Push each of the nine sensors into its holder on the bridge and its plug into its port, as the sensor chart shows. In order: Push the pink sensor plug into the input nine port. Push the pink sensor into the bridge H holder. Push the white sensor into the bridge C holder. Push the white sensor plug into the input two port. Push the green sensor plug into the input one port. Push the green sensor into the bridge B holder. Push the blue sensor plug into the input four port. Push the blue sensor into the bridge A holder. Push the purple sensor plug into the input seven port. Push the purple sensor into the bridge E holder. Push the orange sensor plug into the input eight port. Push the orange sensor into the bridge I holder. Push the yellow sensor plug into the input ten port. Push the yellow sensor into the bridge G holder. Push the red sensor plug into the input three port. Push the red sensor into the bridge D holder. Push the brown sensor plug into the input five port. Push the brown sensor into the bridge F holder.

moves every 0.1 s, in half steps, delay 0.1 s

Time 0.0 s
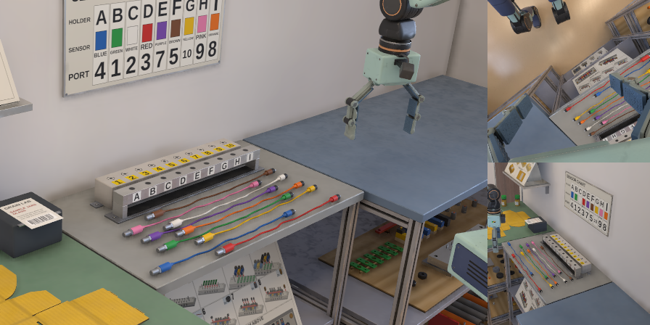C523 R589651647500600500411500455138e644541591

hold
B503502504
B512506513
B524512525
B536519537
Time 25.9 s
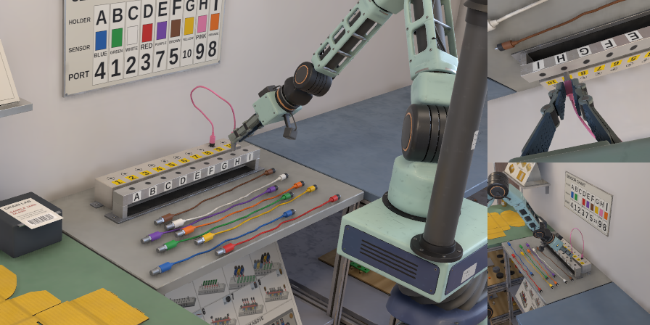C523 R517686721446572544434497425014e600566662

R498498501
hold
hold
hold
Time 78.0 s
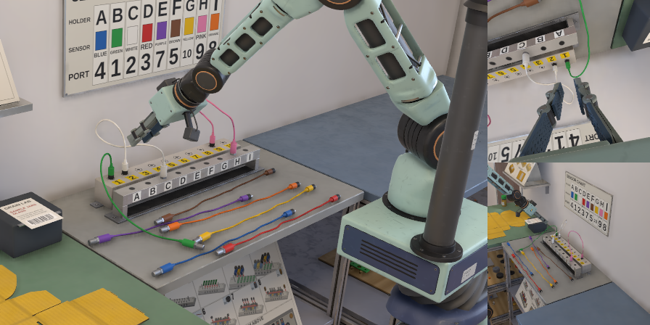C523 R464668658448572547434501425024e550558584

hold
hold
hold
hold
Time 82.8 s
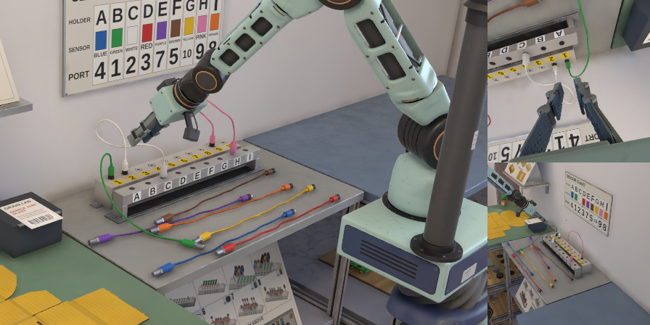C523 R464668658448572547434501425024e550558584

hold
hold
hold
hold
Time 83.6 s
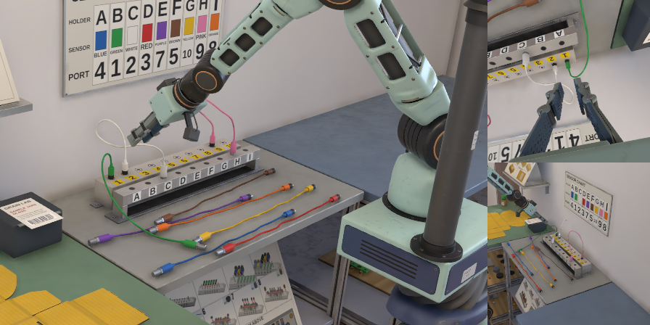C523 R464668658448572547434501425024e550558584

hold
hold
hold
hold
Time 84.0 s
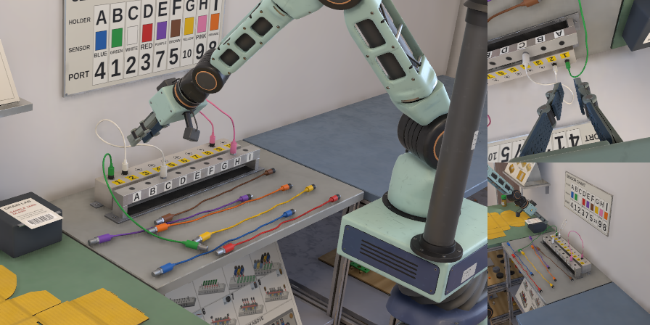C523 R464668658448572547434501425024e550558584

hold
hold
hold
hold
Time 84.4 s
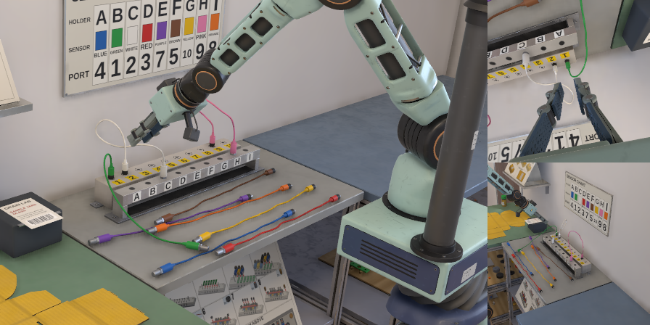C523 R464668658448572547434501425024e550558584

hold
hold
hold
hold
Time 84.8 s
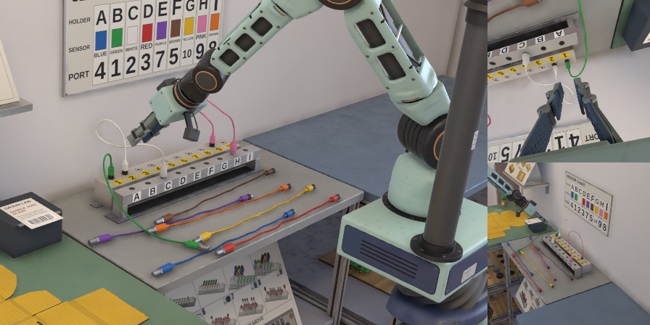C523 R464668658448572547434501425024e550558584

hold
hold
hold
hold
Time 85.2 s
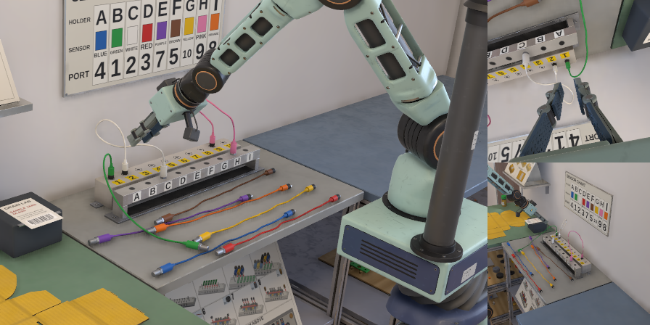C523 R464668658448572547434501425024e550558584

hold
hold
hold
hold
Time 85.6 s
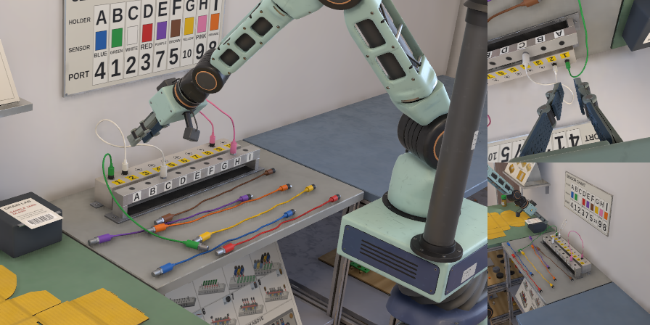C523 R464668658448572547434501425024e550558584

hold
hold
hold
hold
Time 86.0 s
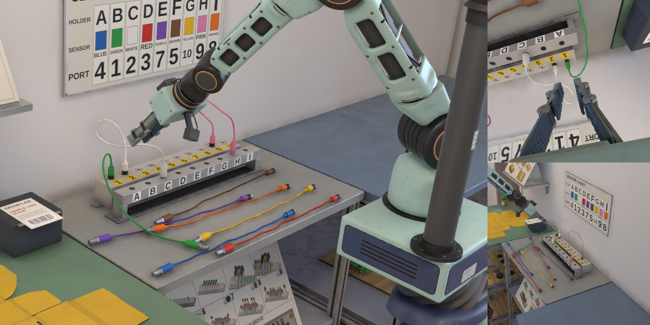C523 R464668658448572547434501425024e550558584

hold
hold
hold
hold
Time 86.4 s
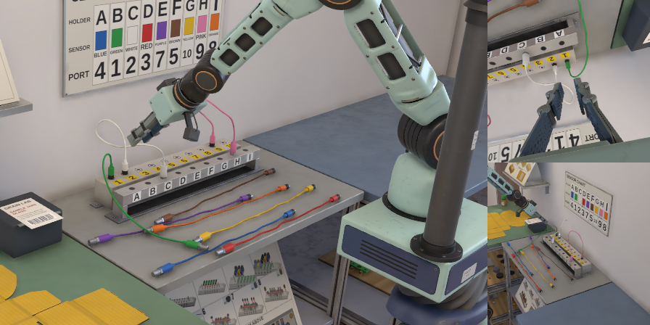C523 R464668658448572547434501425024e550558584

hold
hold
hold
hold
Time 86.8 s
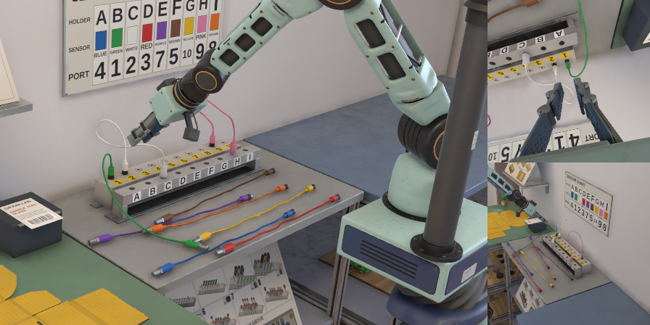C523 R464668658448572547434501425024e550558584

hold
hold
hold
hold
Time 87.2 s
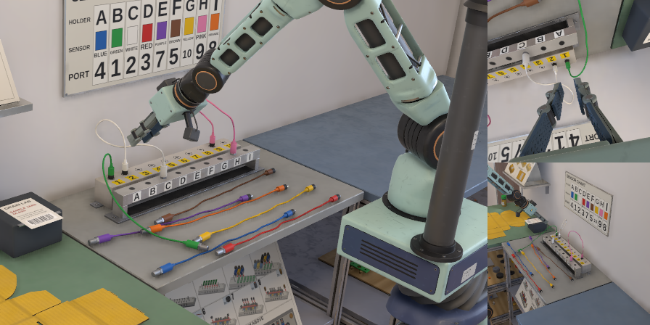C523 R464668658448572547434501425024e550558584

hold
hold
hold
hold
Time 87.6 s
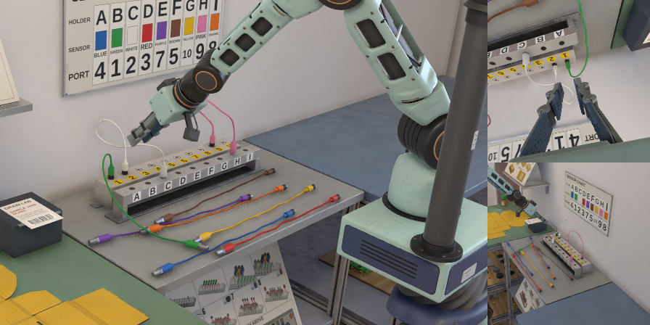C523 R464668658448572547434501425024e550558584

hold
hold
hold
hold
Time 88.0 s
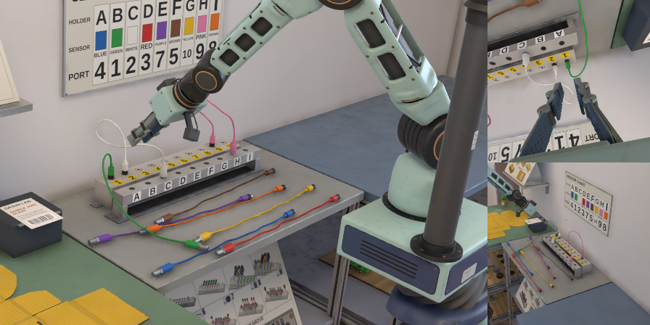C523 R464668658448572547434501425024e550558584

R515494485492496486507
R532490471484492470500
R545498462477490462500
R548514454474488457500
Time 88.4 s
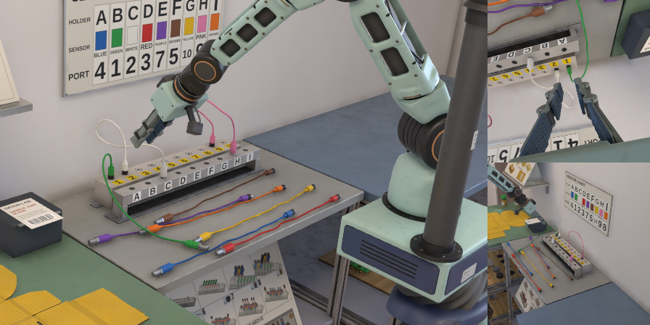C523 R467667655455579541436504423029e554555589

R548524449473488453500
R546534450473488453500
R545542453473488453500
R542548455473488453500
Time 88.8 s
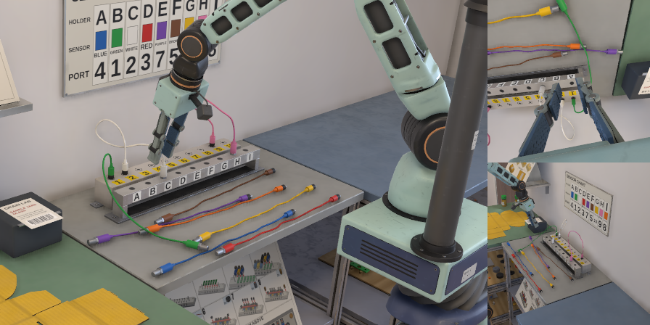C523 R477671645482596522445508417031e555554599

R539552458471488454500
R537556459471488454523
R535560463473488453500
R529562466474488455500
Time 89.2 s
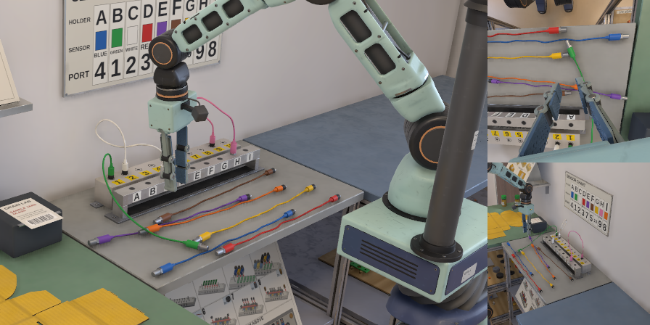C523 R487684634519598499457508410034e538568607

R525564471474490457500
R522566477474490457500
R513556486477490462500
R505542493482492471500
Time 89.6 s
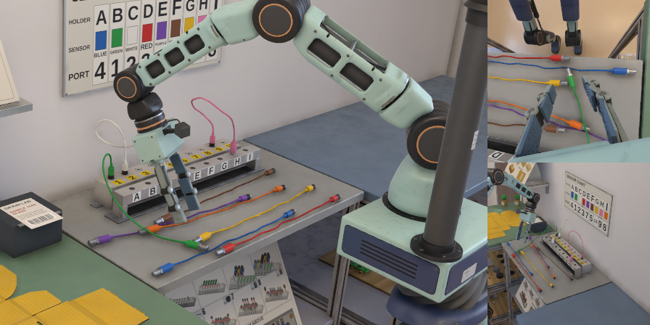C523 R492696629547587486465504406054e527586612

R503520496490496485500
R502506499
hold
hold
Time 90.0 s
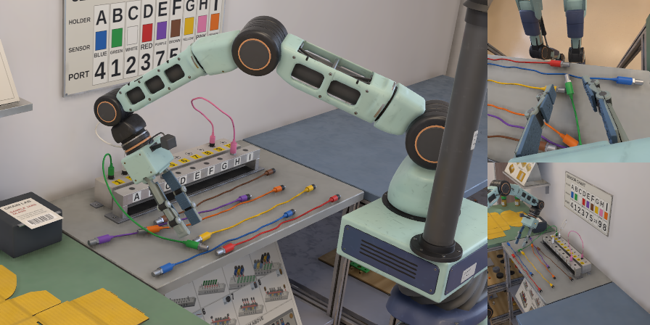C523 R492701628559578480469500405054e521600616

hold
hold
hold
hold
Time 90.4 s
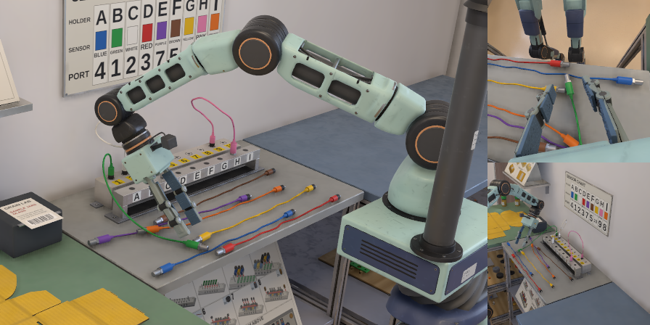C523 R492701628559578480469500405054e521600616

hold
hold
hold
hold
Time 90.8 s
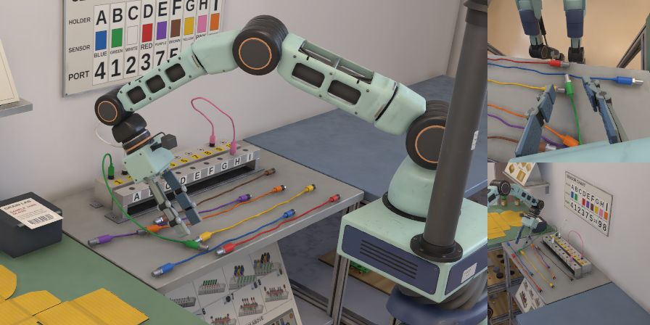C523 R492701628559578480469500405054e521599616

hold
hold
R503516501508500498470
R506530499514500497500
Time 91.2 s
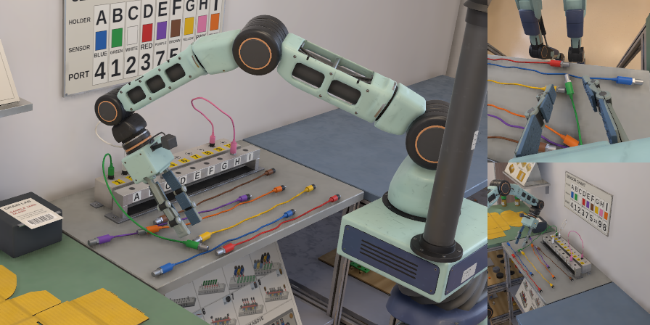C523 R493703628559578482469502405051e521600615

R505532497516500496500
R504526500514500497500
R503522501508500498500
R502520499
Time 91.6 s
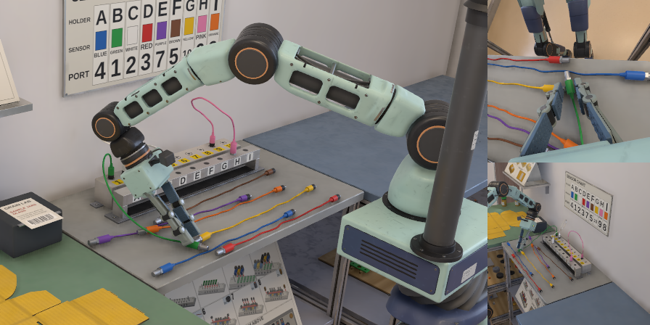C523 R494709628561578490469512406024e519603612

R500514500
R500508500
hold
R500504500500500500476
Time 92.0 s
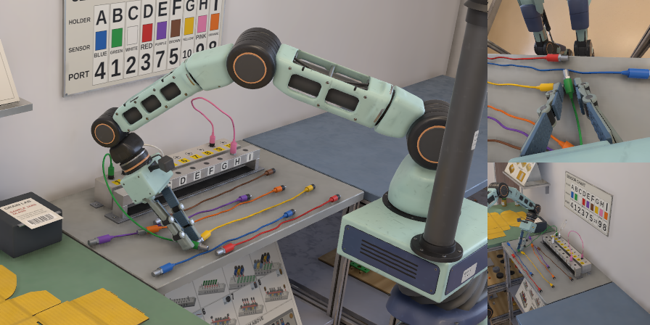C523 R494710628562578490469512406024e518605612

hold
hold
hold
hold
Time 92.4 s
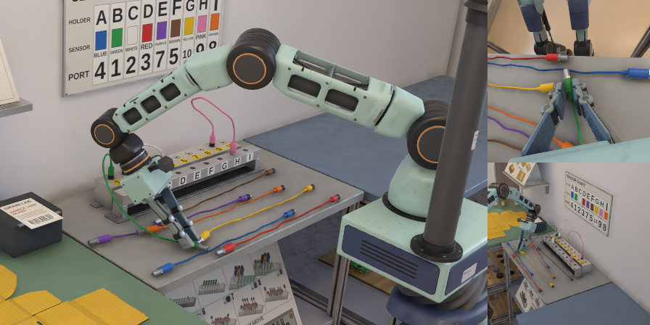C523 R494711628562578490469512406015e518605612

hold
hold
hold
R498484505508502514500
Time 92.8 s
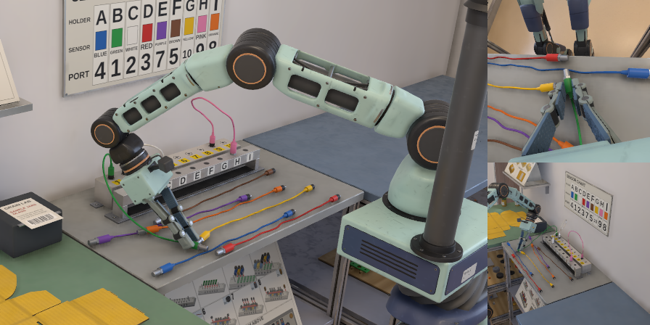C523 R494711628562578490469512406014e518605612

R496462509516504530500
R493442513519506540500
R489436517521506543500
R486438525523506542500
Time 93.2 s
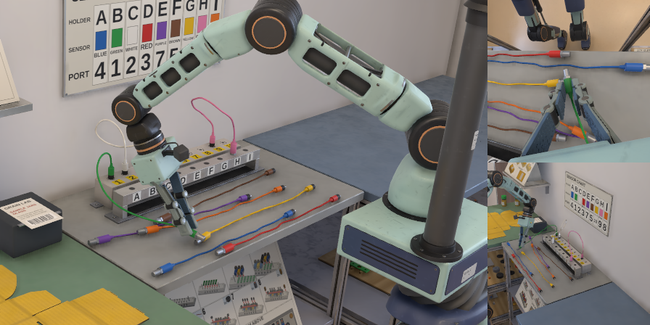C523 R492702630542591498462515409014e525587607

R486440528523506542500e570408462
R485444531523506542500
R484448534523506542500
R483454541523506542500
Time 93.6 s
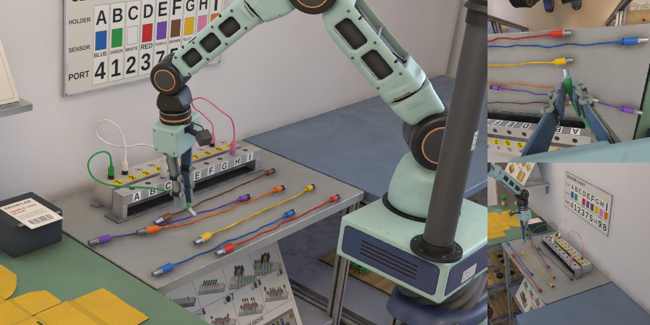C523 R489689637510599513453516413014e541565600

R479458545523506542500
R477464546523506542500
R475470550524506544500
R473480551523506542500
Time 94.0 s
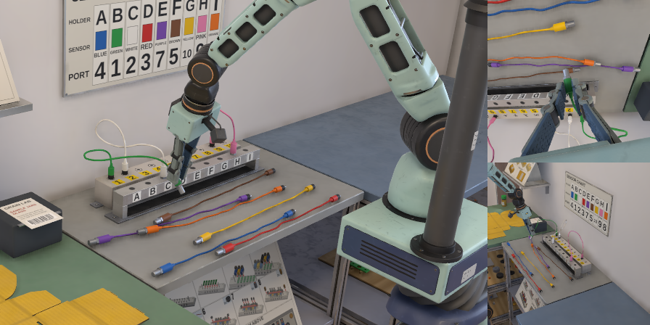C523 R485681646479593529444514418014e554555595

R468490554524508544500
R465502553524508544500
R464510551523506542500
R463520549520504537500
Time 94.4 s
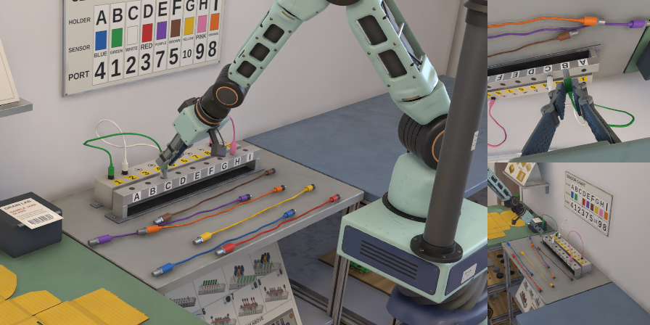C523 R478679658453576545437507423014e552557587

R466528546517504527500
R471526534510502515500
R479520520
R490514510
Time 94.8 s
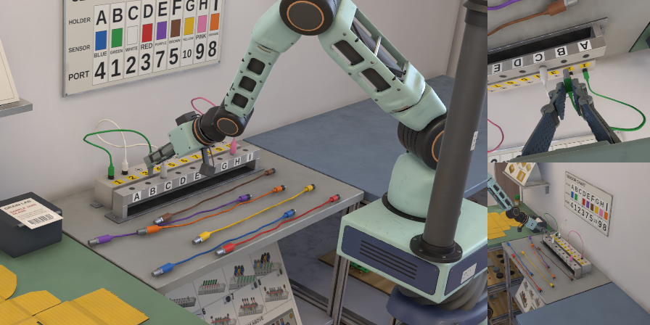C523 R471685667442562553434503425014e537571583

hold
hold
hold
hold
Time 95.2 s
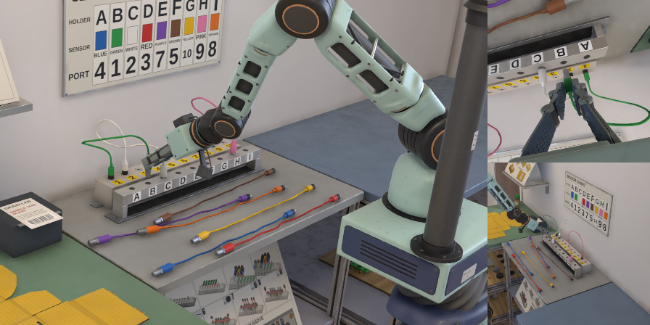C523 R470685667442562553434503425014e537571584

hold
hold
hold
hold
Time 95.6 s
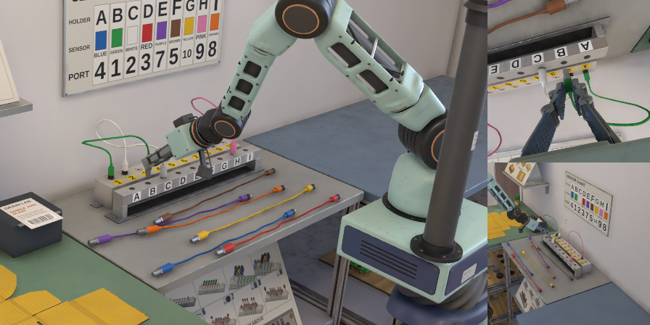C523 R470685667442562553434503425014e537571584

hold
R503508501499502503500
R504516500
R504518500
R502514499
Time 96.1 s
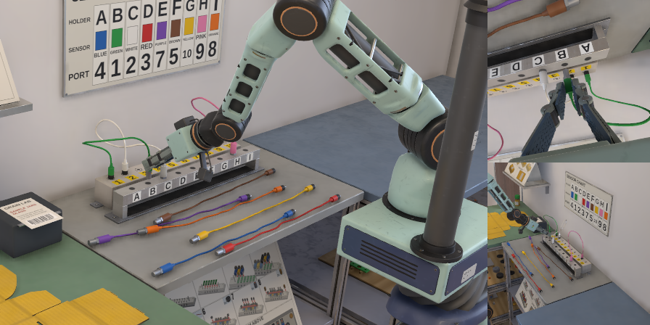C523 R471687667442562554434503425014e536573584

R500514500
R500512500
R500512500
R502516499
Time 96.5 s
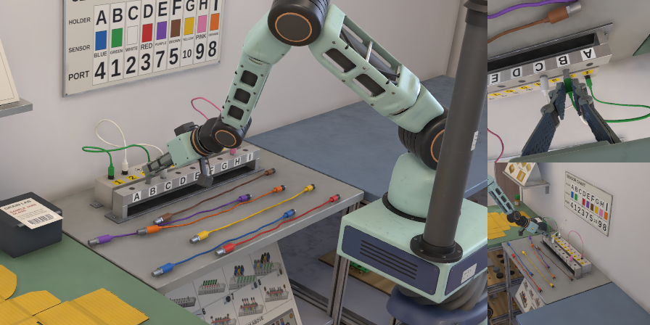C523 R471690667442561554434502425014e534575584

R502518499
R502520499
R502520499
R504522498
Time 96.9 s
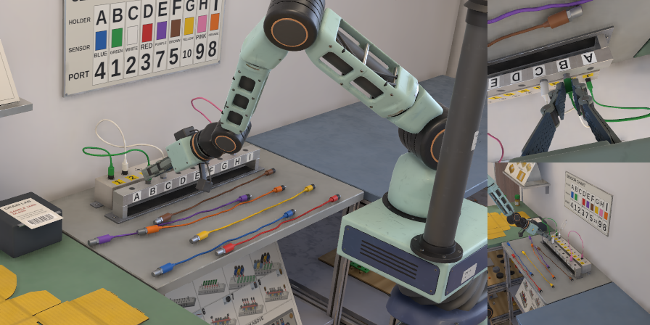C523 R471692667441561554434502425014e532577584

R504528498
R502530499
R504524498
R504522498
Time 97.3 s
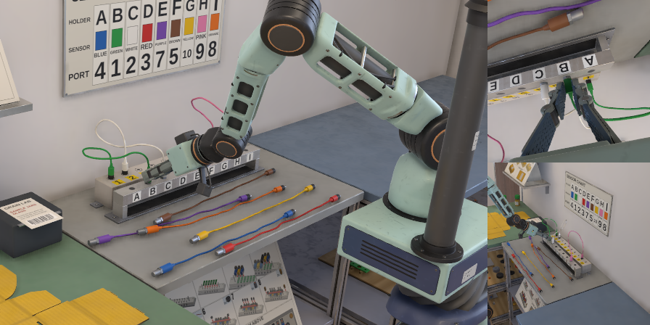C523 R471694667440559554433502425014e531579583

R504514498
R502506499
R503500501
R503496501
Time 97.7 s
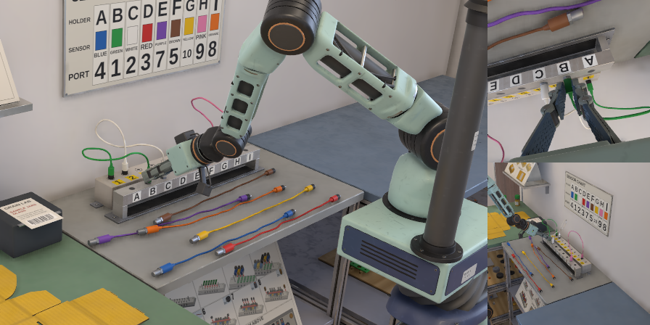C523 R471694667441561554434502425014e532578584

hold
hold
hold
R500500500500500500500
hold
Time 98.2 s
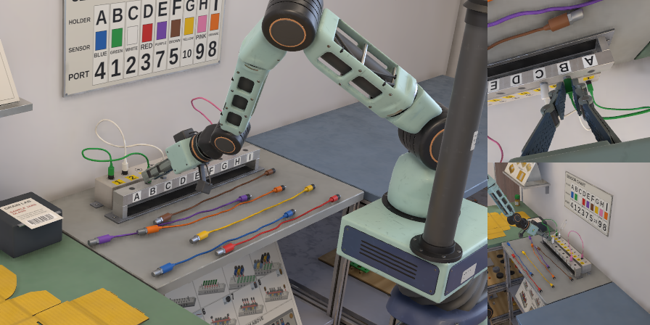C523 R471693667442562553434502425014e532577585

hold
hold
R500500500500500500511
hold
hold
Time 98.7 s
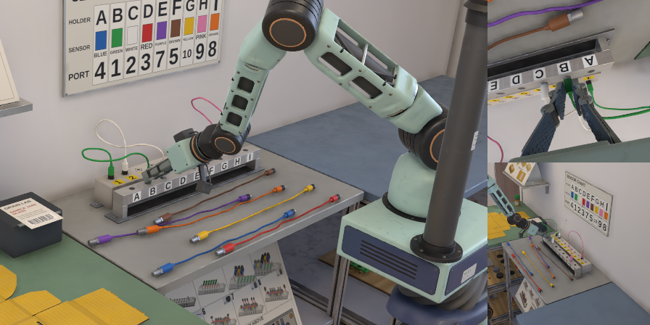C523 R471693667442561553434502425016e532578585

hold
R504496498
R511488492
R520478482
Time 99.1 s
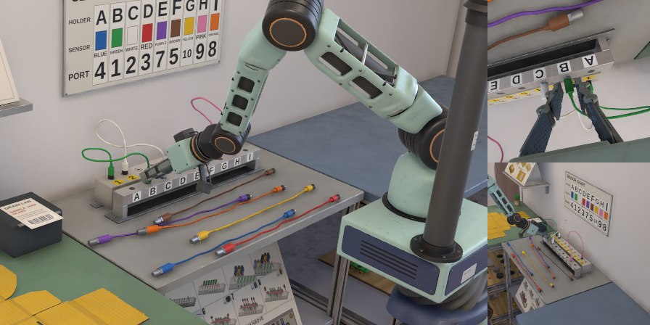C523 R471693667442561553434502425026e533576584

R529470473
R532466471
R530468472
R523478479
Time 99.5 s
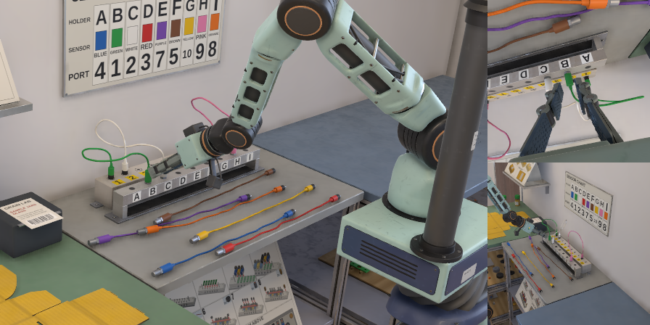C523 R478686661442561553434502425026e540568580

R511490492
R504498498
hold
hold
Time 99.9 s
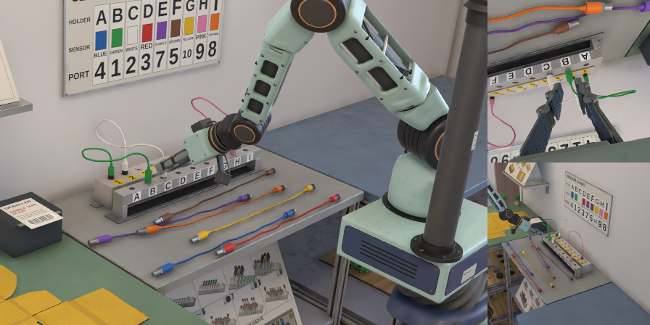C523 R480684659442561553434502425026e542567579

R517492498501492486505
R534488495503482471500
R550488500503476464500
R559494504505474459500
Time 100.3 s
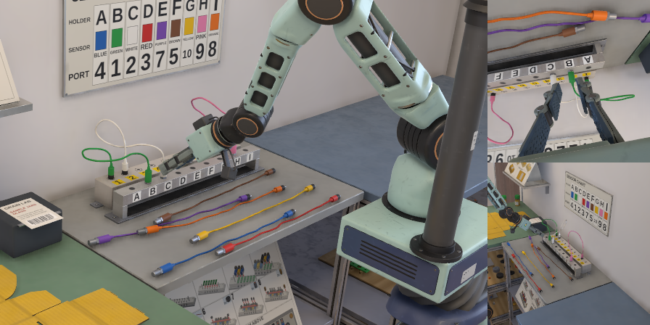C523 R485682658446569549442512420031e549560583

R564498509504472457500
R564500509503472455500
R563502511504474457500
R562504510504474457500
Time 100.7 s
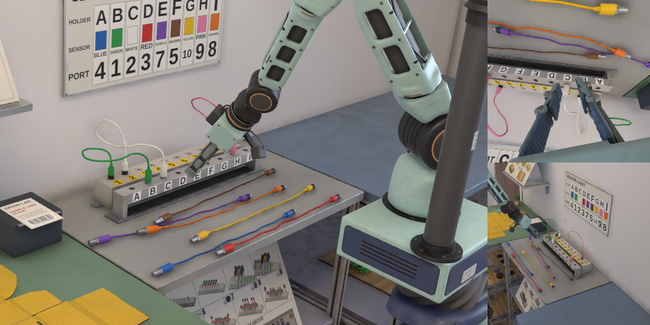C523 R497682660459581542463528411031e557553591

R561506512504474457500
R559506513504474457500
R559508512502474458500
R560510511502474458500
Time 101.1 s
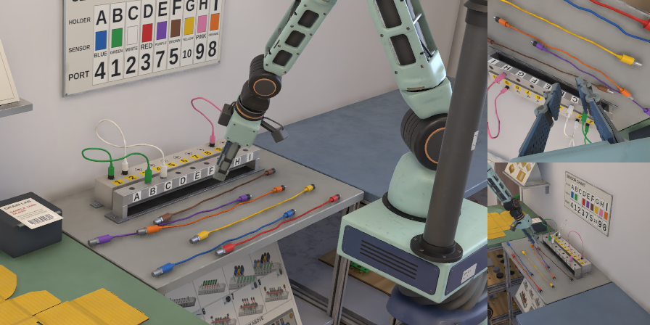C523 R510683662479590539493538408031e564549600

R559512512504474457500
R556514511504474457500
R556516511504472457500
R559518512504474457500
